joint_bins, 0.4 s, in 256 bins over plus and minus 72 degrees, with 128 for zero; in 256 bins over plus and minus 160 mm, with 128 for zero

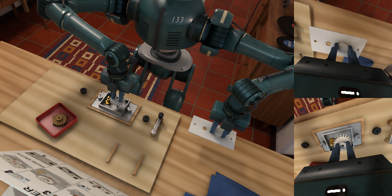R joints 106 23 -102 106 -77 81 -100, 402 -43 83, 0 0 -100, 0 100 0, 20. L joints 110 73 -101 114 98 -95 40, 394 344 111, 0 0 -100, -1 100 0, 30. Torso joints 360. Base. Camera 875 207 737, -62 -17 -77, -39 91 11

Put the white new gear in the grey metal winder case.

126 128 127 128 126 127 128 0 128 128 128 128 128 128 128 0 128 128 128 128
